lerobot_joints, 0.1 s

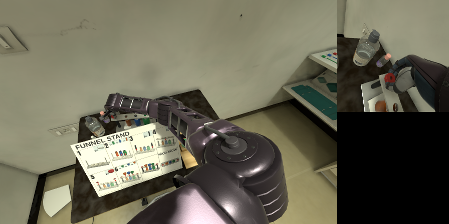R joints 52 21 -62 58 33 -50 36, 642 -123 134, 0 0 -100, 100 6 0, 21, tips 12 22 104, 20 55 105, 6 56 105, -8 36 47, -18 35 43. Torso joints 779. Base. Head -42 52. Camera 106 -53 742, 45 -41 -79, -68 -74 0
{"j1.pos": 52.3, "j2.pos": 21.1, "j3.pos": -61.6, "j4.pos": 57.8, "j5.pos": 33.0, "j6.pos": -49.6, "j7.pos": 36.0, "grip.pos": 26, "thumb_x.pos": 12.5, "thumb_y.pos": 21.9, "thumb_z.pos": 104.0, "index_x.pos": 20.2, "index_y.pos": 54.9, "index_z.pos": 104.8, "middle_x.pos": 5.8, "middle_y.pos": 56.2, "middle_z.pos": 104.7, "ring_x.pos": -8.3, "ring_y.pos": 35.9, "ring_z.pos": 47.2, "little_x.pos": -18.4, "little_y.pos": 35.1, "little_z.pos": 42.7, "t1.pos": 778.5, "forward.pos": 0.0, "left.pos": 0.0, "turn_left.pos": 0.0, "pan.pos": -42.5, "tilt.pos": 52.4}

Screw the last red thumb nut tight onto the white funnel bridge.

{"j1.pos": 51.7, "j2.pos": 15.8, "j3.pos": -59.1, "j4.pos": 55.8, "j5.pos": 18.3, "j6.pos": -61.3, "j7.pos": 60.0, "grip.pos": 7, "thumb_x.pos": 14.3, "thumb_y.pos": 34.3, "thumb_z.pos": 100.8, "index_x.pos": 19.0, "index_y.pos": 49.0, "index_z.pos": 103.2, "middle_x.pos": 5.7, "middle_y.pos": 51.5, "middle_z.pos": 103.2, "ring_x.pos": -8.4, "ring_y.pos": 35.2, "ring_z.pos": 46.9, "little_x.pos": -17.9, "little_y.pos": 34.3, "little_z.pos": 43.3, "t1.pos": 778.2, "forward.pos": -0.1, "left.pos": 0.0, "turn_left.pos": 0.0, "pan.pos": -42.4, "tilt.pos": 52.4}
